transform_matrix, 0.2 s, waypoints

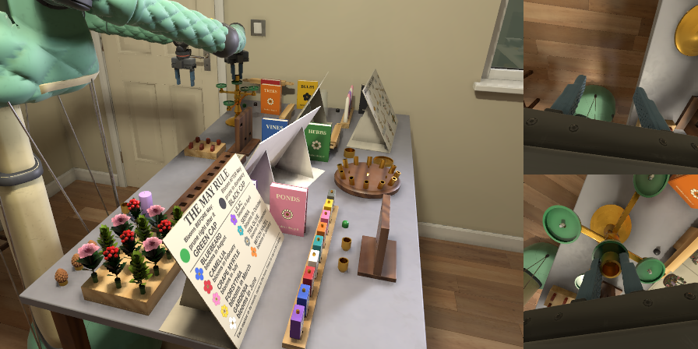R 939 144 239, 0 0 -100, 96 -27 0, 26. L 742 303 214, 0 -1 -100, 40 -92 1, 69. Base. Camera -333 -1381 750, 61 64 -47, 73 -69 0
right matrix: 0.272 0.962 -0.002 0.939 0.962 -0.272 -0.002 0.144 -0.003 -0.002 -1.000 0.239; gripper: 0.026
left matrix: 0.916 0.401 0.001 0.742 0.401 -0.916 -0.006 0.303 -0.002 0.006 -1.000 0.214; gripper: 0.069
base: 0.000 0.000 0.000

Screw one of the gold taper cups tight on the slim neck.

right matrix: 0.391 0.920 -0.003 0.939 0.920 -0.391 -0.003 0.144 -0.004 -0.002 -1.000 0.238; gripper: 0.017
left matrix: 0.916 0.401 0.001 0.743 0.401 -0.916 -0.006 0.303 -0.002 0.006 -1.000 0.214
